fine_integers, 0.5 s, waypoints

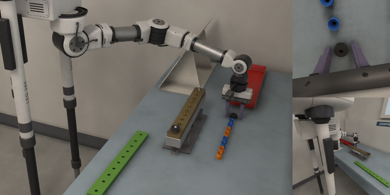R 831 243 15, 0 1 -100, -100 2 0, 42. Base. Camera 919 -1130 797, -28 83 -47, 94 34 3
83087,24253,1450,-21929,22438,61,4243,0,0,0

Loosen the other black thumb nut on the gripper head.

83005,24123,5506,-21930,22439,63,4379,-8,15,0
